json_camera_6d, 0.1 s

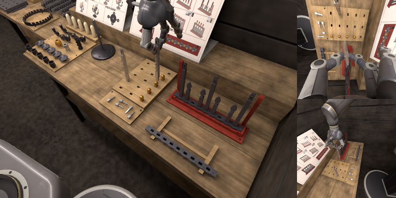R 30 -187 654, 10 57 81, 62 -67 40, 7, tips 0 -17 175, 30 100 175, 0 14 177, -30 100 175. Base. Camera 668, -6 -61 -79
{"arm": {"position": [0.030, -0.187, 0.654], "rotation": [-0.777, -0.468, 0.421, 0.622, -0.673, 0.400], "gripper": 0.007, "thumb": [0.000, -0.017, 0.175], "index": [0.030, 0.100, 0.175], "middle": [0.000, 0.014, 0.177], "ring": [-0.030, 0.100, 0.175]}, "base": [0.000, 0.000, 0.000]}

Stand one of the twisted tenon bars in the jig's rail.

{"arm": {"position": [0.058, -0.151, 0.624], "rotation": [-0.776, -0.466, 0.424, 0.623, -0.669, 0.405], "gripper": 0.000, "thumb": [0.000, 0.005, 0.164], "index": [0.030, 0.100, 0.175], "middle": [0.000, -0.021, 0.158], "ring": [-0.030, 0.100, 0.175]}, "base": [0.000, 0.000, 0.000]}
